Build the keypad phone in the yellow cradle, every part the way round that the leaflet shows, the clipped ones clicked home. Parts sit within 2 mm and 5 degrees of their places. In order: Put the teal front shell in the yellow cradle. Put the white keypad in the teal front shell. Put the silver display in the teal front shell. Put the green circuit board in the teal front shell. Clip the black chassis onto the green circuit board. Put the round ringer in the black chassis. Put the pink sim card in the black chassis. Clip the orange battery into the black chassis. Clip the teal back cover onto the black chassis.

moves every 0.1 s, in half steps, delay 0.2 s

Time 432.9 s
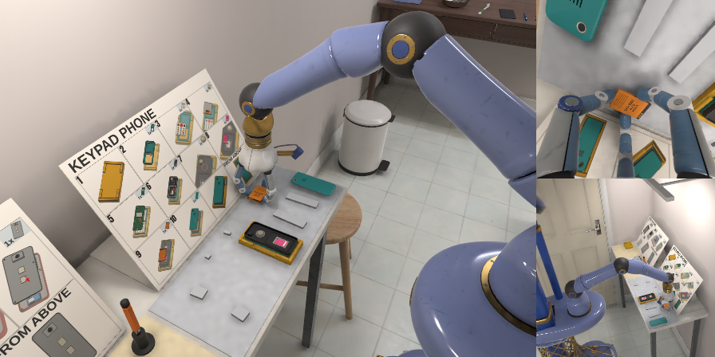C540 R495662427501600500453500412037t500474646i524513646m477513646e554557392

Ri495498499
hold
hold
hold
hold
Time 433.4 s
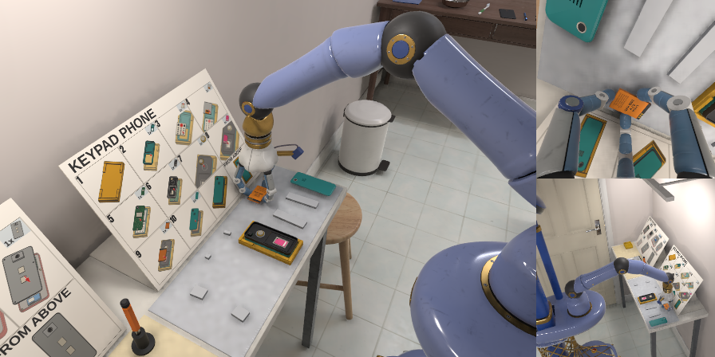C540 R495662427501600500453500412037t500475646i524513646m477513646e554557392

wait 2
R500498500
R500496500
R502492499
R502490499
R503486497
R504484495
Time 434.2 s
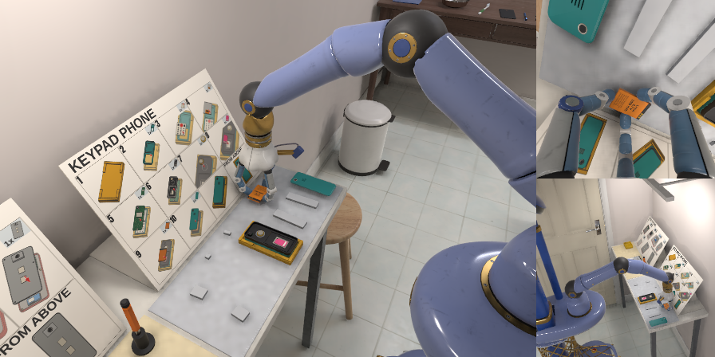C540 R495661427501600500453500412037t500475646i524514646m477513646e555556392

R503490497
hold
hold
R500498500
hold
hold
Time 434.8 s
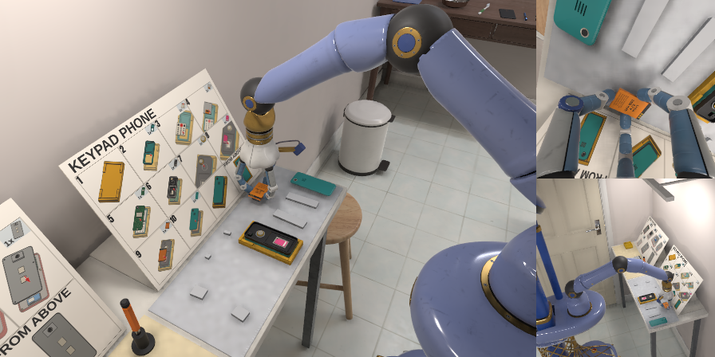C540 R496658426501600500453500412037t500475646i524513646m477513646e556554391

hold
R504492495500510500500
R507486490500518500500
R508484486501522502500
R511484484500524500500
R511484483498526499500
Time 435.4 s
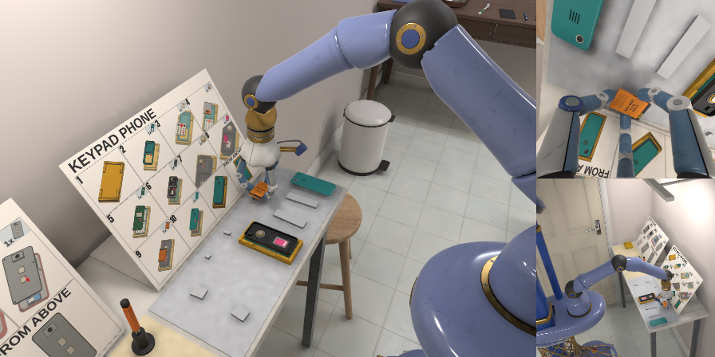C540 R497656424500600500443500418037t500475646i523514646m477513646e557550389

R511484478500528500500
R512484474500530500500
R513486470498530499500i495497498m505499499
R513490470498530499500
R513490470500530500500
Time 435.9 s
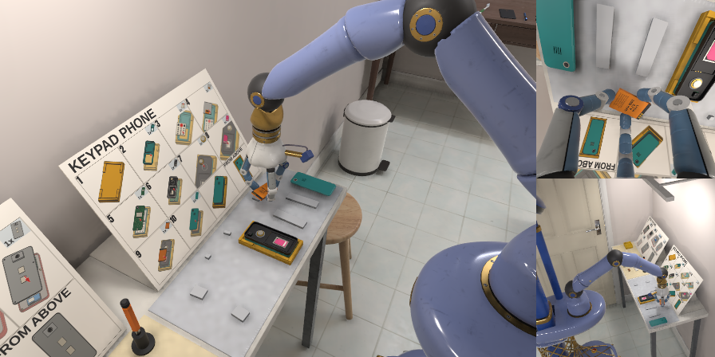C540 R500652418500600500423499436037t500475646i524513646m477513646e558544384

R511490470500532500500
R513492470499534498500
R512494468499534498500
R512496466500534500500i494498498m505497498
R512496466500534500500
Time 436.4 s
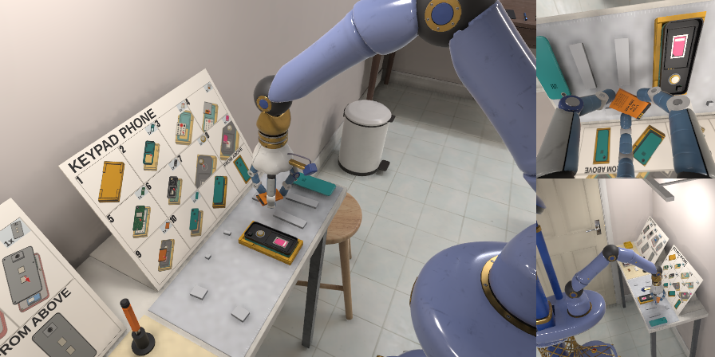C540 R503650410500600500407500463037t500475646i523513646m477514646e559538377

R512498466498534499500
R510500465498534499500
R508500465500532500500
R508502467500532500500
R506504466500532500500
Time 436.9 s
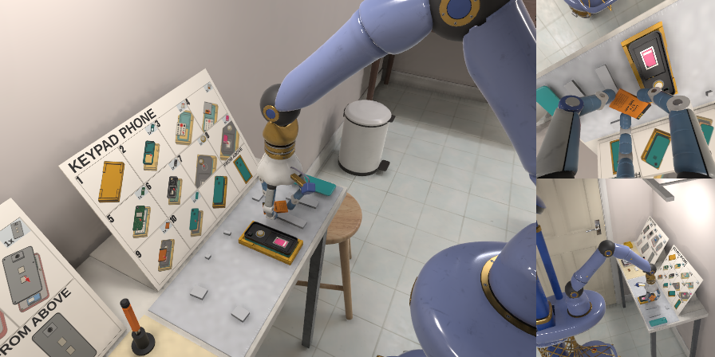C540 R506650400499600500400499495036t500475646i523514646m477513646e559533370

R506504466498532499500
R505504468498530499500
R505506470500528500500
R502508471500528500500
R502508473500526500500
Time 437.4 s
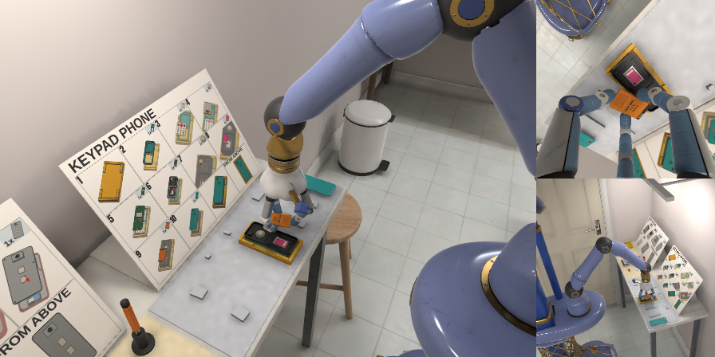C540 R507651392499600500403499524036t500475646i523514646m477513646e559531363

R501510477500524500500
R500512479500524500500
R499512483500520500500
R498508491500512500500
R501502498
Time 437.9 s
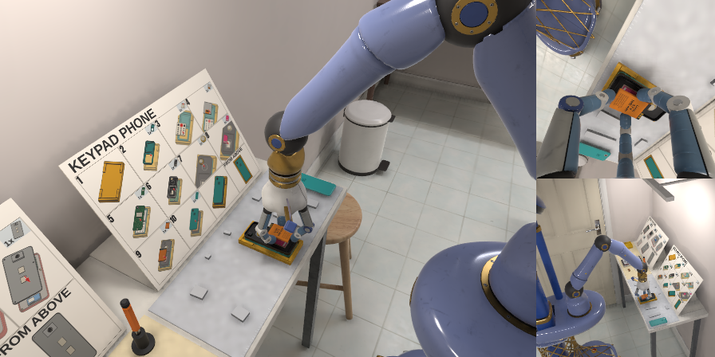C540 R507654386499600500411499546036t500475646i523514646m477513646e556531359

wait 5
R500500500
R500502500
R498502499498498499500
hold
R501502498
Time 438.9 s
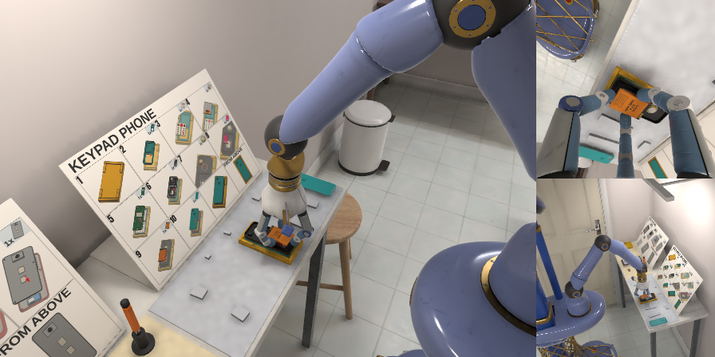C540 R507655385499600500412499547036t500475646i523514646m477513646e556532359

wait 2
R500500500
hold
R500502500
hold
R500502500
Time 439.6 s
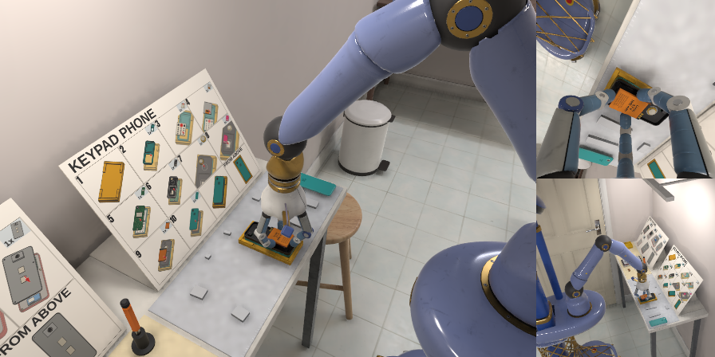C540 R507655385499600499412500547036t500475646i523514646m477513646e555532360

hold
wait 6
R501500502
R501502502
hold
R500500500
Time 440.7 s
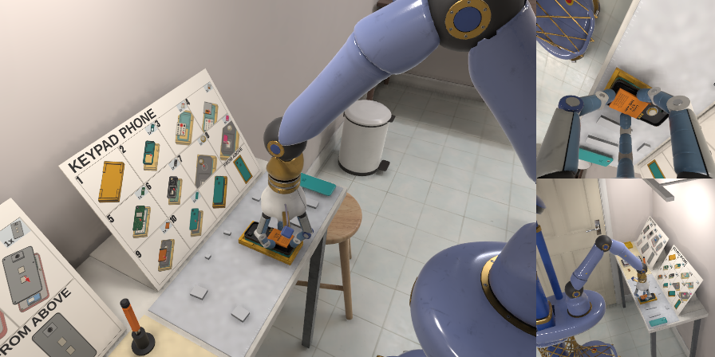C540 R507656385499600499412500547036t500475646i523514646m477513646e555532360

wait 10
Rt500502500i495497498m505499499
Rt500501500i498499500m502500500
R502498501t500499500i500501500m499500500
Ri501501500m499500500
R500500500t500498500i501501500m498501500
Rt500497500i502501500
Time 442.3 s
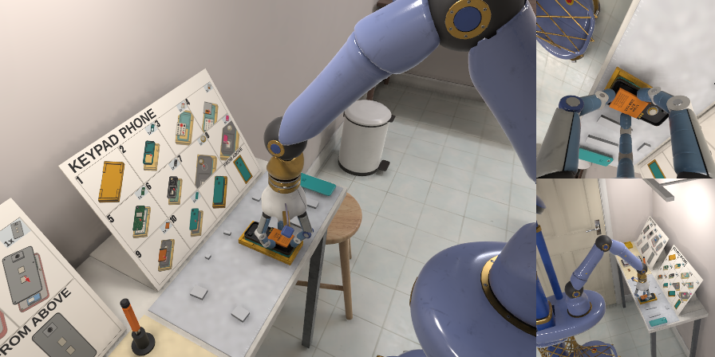C540 R507656385499600499412500547039t500474646i524514646m476514647e556532360

Ri502501500m498502500
hold
hold
Rm499500500
Rt500499500
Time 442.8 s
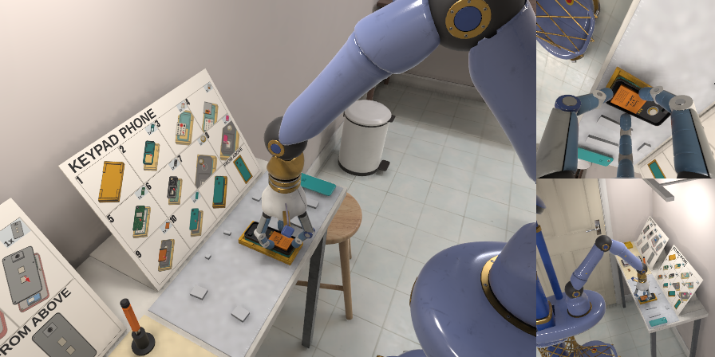C540 R507656385499600499412500547045t500470646i526516646m473515646e556532360

Rt500498500
hold
Ri501500500
hold
hold
Rm499501500
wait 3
R500498500
R500496500t500503500i498499500m502499500
R498496499t500508500i493496500m507496500
R498496501t500512500i490494500m510494500
R498496501t500512500i490494500m510494500
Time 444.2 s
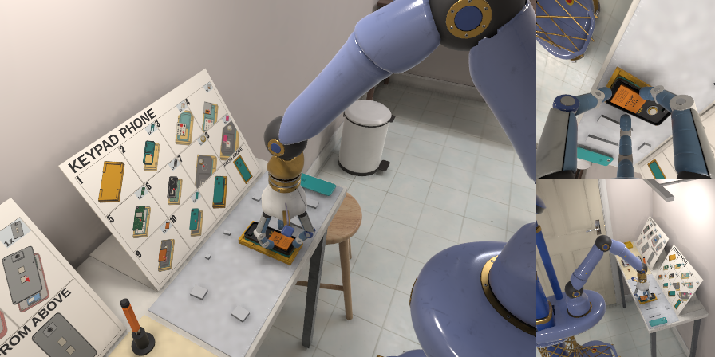C540 R507655385499600499412500547045t500470646i526515647m473515647e556532360

R498496501t500511500i489494500m511494500
R498496501t500503499i495497498m505497498
R496498501t500511495i486492493m514492493
R496498501t500502500i498499500m503498500
R498500501t500505498i493496497m507496497
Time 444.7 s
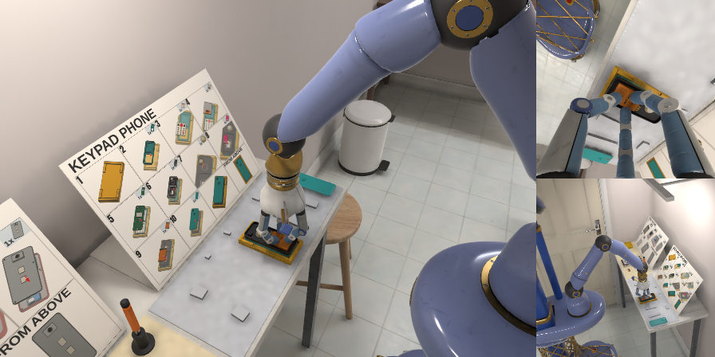C540 R506654386499600499412500547014t500485646i513507646m487508646e556532360

R497500503t500509496i488493493m512493493
Rt500499501i501501501m499501501
R498500501t500498502i502502502m498502502
R500502500t500496502i505503503m495503503
R500502500
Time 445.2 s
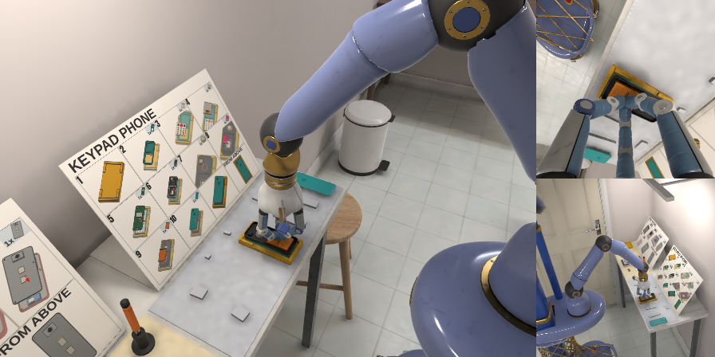C540 R505654386499600499412500547001t500490645i507504644m493504644e555533360

Rt500498501
Ri501501501m499501501
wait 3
R500500500
R500502500
hold
R500502500
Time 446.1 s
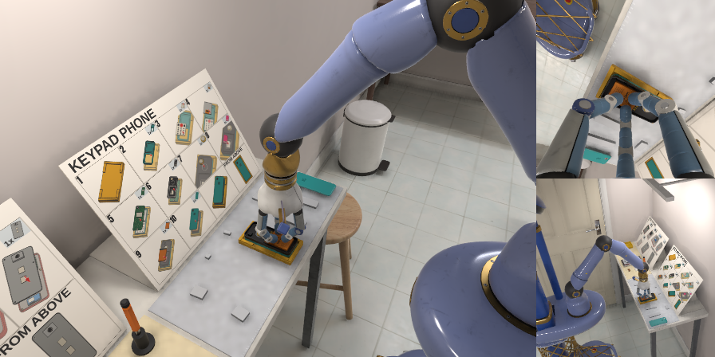C540 R505655386499600499412500547010t500487647i511507647m489507647e555533360

hold
R499502502
hold
R500502500
hold
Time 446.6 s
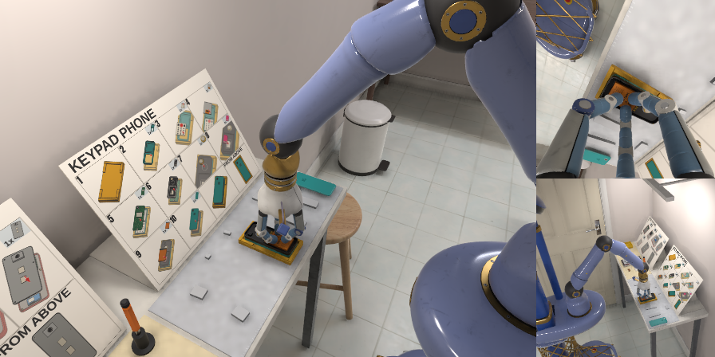C540 R505656386499600499412500547010t500487647i511507647m489507647e555533360

R501504498
hold
R500500500
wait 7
R501502498
R500504500
R500506500
hold
R500508500
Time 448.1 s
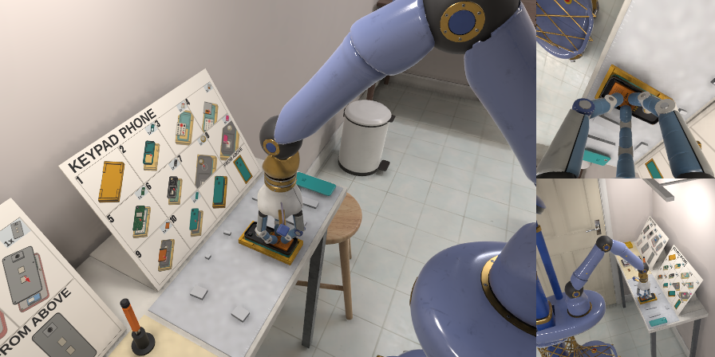C540 R505656386499600499412500547010t500487646i511507646m489507646e554533360

R500510500
hold
R500500500i501500500
Rm500499500
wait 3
Rt500499500
Rm500500501
R502496501
R502492501501502498500t500496500i503502500m496503500
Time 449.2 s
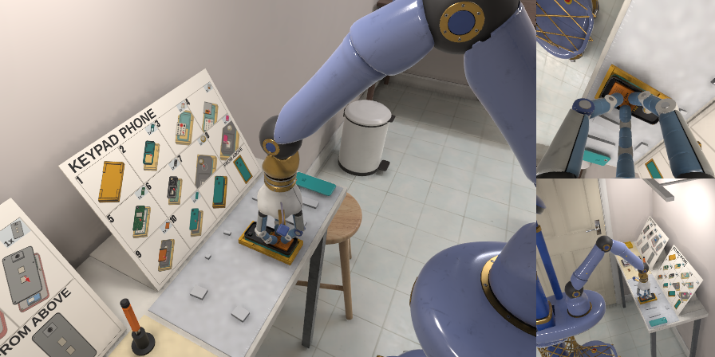C540 R505656386499600499412500547010t500487646i512506646m489506646e554533360

R501490502t500491500i508505500m491505500
R503490505t500486500i512507500m487508499
R506490508t500484500i515509500m485509500
R508492509t500483500i516509500m484509500
R510494509t500484500i515509500m485509500
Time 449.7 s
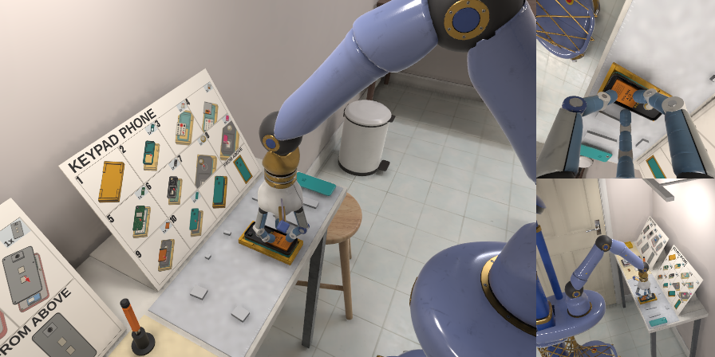C540 R506654387500600499412500548032t500475646i520512646m479512646e555532360

R510496509t500489500
R510496509
R508496507
R508496507
R506498508
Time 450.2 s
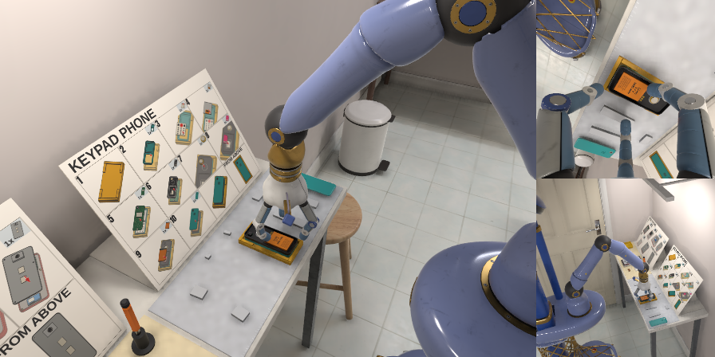C540 R508652389500600499412500548071t500456647i537522646m462522646e557531361

R503498505
hold
hold
hold
Rt500497501i503502501m498501501
Rt500487503i511506503m489506503
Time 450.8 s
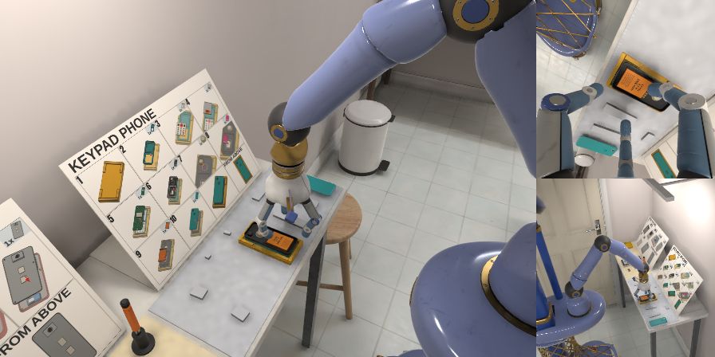C540 R509652390500600499412500548071t500456647i538522646m462522646e558531361

Rt500477503i521512503m479512503
Rt500468499i524514500m476514500
Rt500477498i523513497m478513497
Rt500487498m486508497
Rt500493498
hold
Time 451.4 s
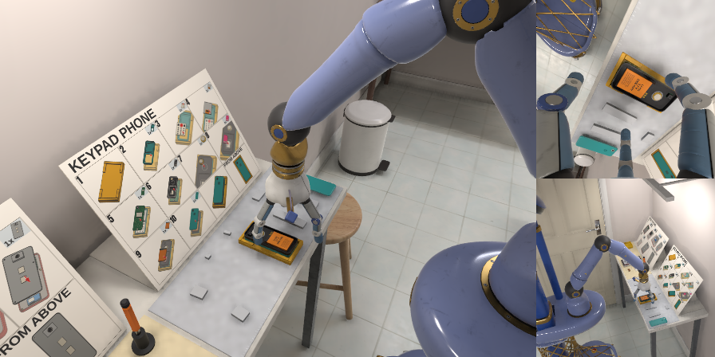C540 R509652390500600499412500548139t500422648i567539648m434538648e558531361

Rt500500499i500500499
R505500506t500512500i495497500m505497500
R509500513t500513500i490494500m510494500
R513500519t500511500i489494500m509494500
R515500521t500507500i490494500m509495500
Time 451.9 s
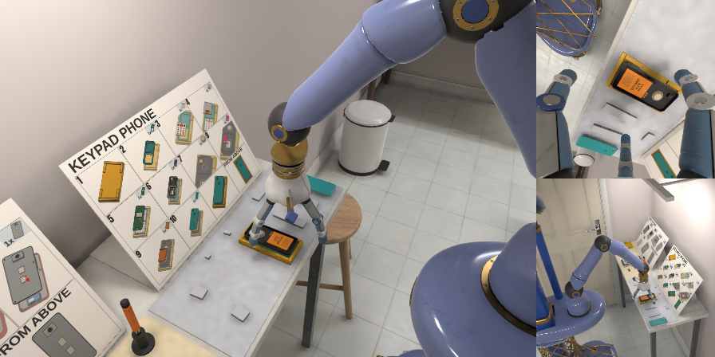C540 R510652391500600499412500547138t500425647i567539647m433539647e558531362

R516498524t500506500i490494500m509495500
R515498525500502500500t500505500i490494500m509495500
R515498525t500505500i490494500m509495500
R515498527t500506500i490494500m509495500
R516498530t500507500i490494500m509495500
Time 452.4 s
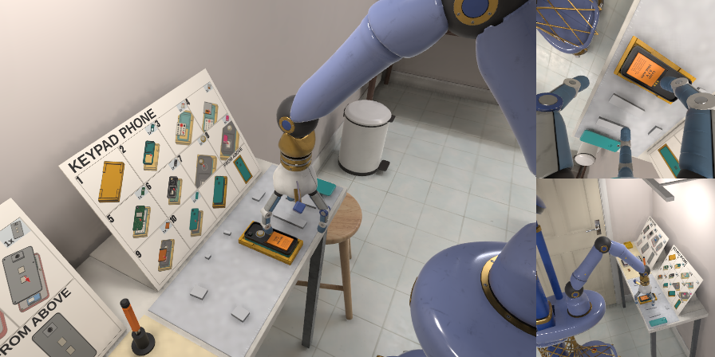C540 R514652398500600499412500548105t500437647i551529647m447530647e560530365

R516498530t500508500i490494497m509495500
R518498530t500508500i490495494m510494497
R520500531t500508500i495498497m510494493
R522500532t500508500i497498496m504497497
R519500533t500510495i499499498m503498496
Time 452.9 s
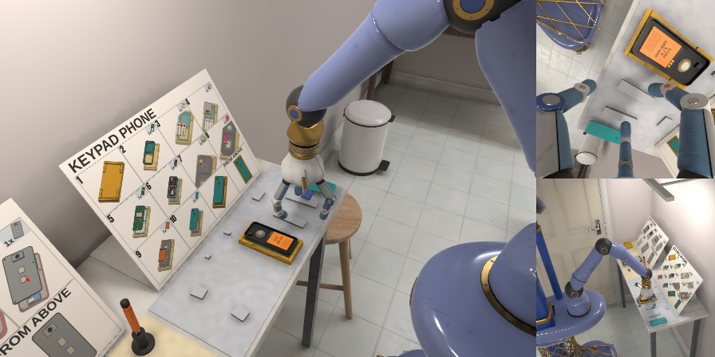C540 R518651406500600499412500548075t500448647i535520643m462522646e563531369

R519500533t500502500i497498499m503498499
R519500533t500510499i488493496m513493494
R519500533501502502500t500504496i500500499m500500499
R519500533t500508498i495497499m504498499
R519502533500500500500t500498498i506504501m494504501
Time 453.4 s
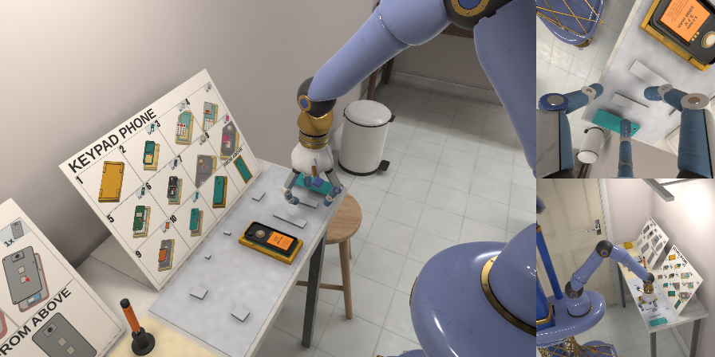C540 R524651415500600499413500548053t500460645i527516639m472516639e565531374

R518504530t500499498
R518504530i505503501
R518504530
R518506530
R517508528
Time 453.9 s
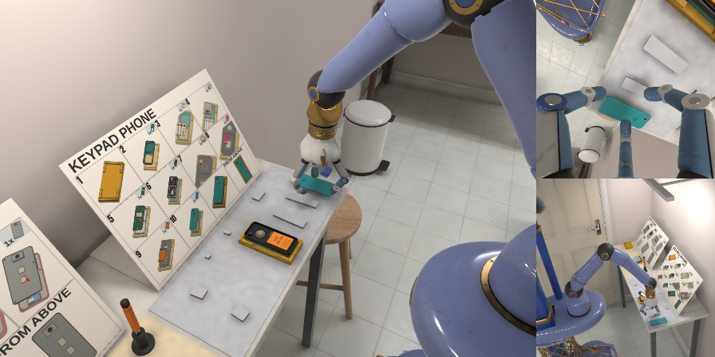C540 R529652423499600499413500549060t500462641i533519640m467519640e567533379

R515510525
R512512522
R511514520500502500500
R510518515
R507522511
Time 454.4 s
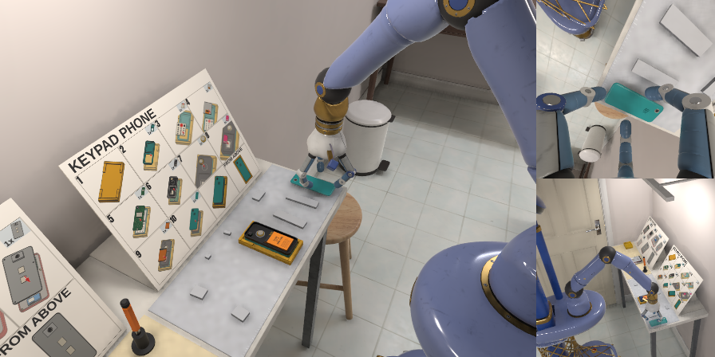C540 R533655430499600499413500549060t500462640i533519640m467519640e568535383

R502522507
R501518502
R500508500
hold
hold
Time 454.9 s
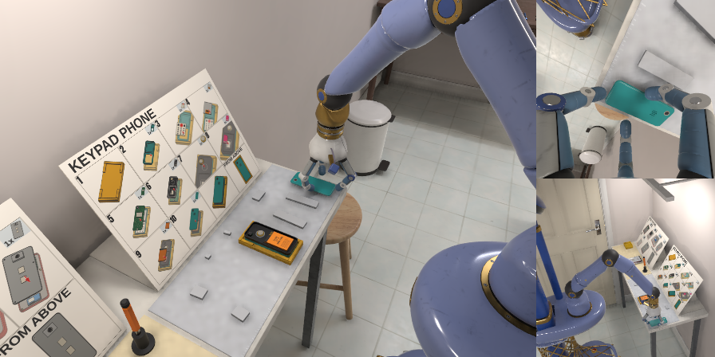C540 R535660433499600499413500549060t500462640i533519640m467519640e567539386

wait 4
R499502502
R498504501
R498504499
R498506499
R498508499
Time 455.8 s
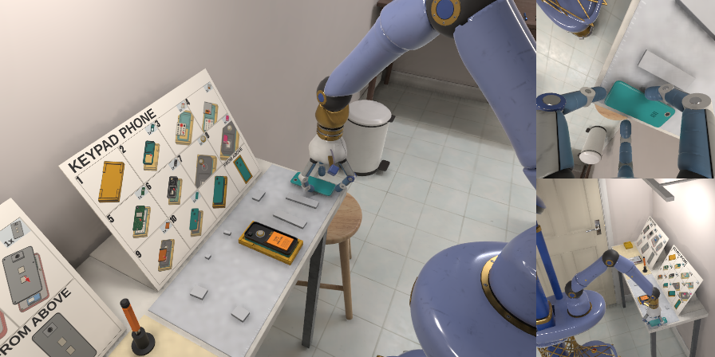C540 R534661433499600499413500549060t500462640i533519640m467519640e566539387

R498508499
hold
R500504500
hold
hold
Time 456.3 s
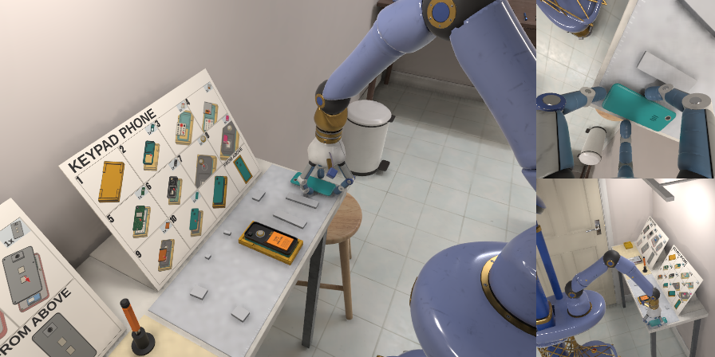C540 R534663433499600499413500549060t500462640i533519640m467519640e566540387

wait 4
R502502501t500502498i498499497m502498497
R502504501t500505493i496498494m504497494
Ri496498494m504497494
Rt500503497i500499500m501500500
R500500500t500500503i497498501m503499501
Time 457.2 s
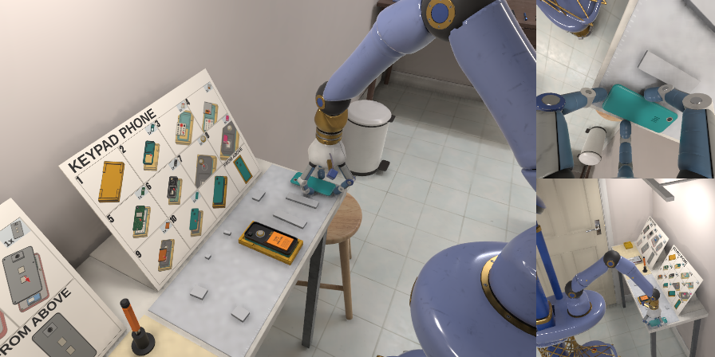C540 R534664433499600499413500549054t500465636i531518636m469517636e566541388

Rt500499504
Rt500501501i495498498m504498498
Ri496499498
R500502500
Ri497499499
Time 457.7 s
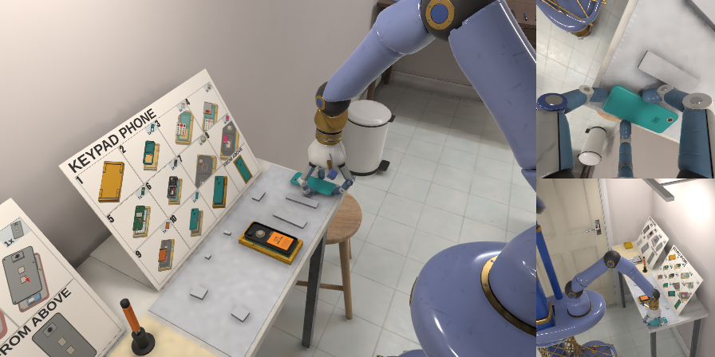C540 R534664433499600499413500549054t500464638i530517637m470517636e566541388

hold
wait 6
Rm503499500
hold
hold
R500498500m503498499
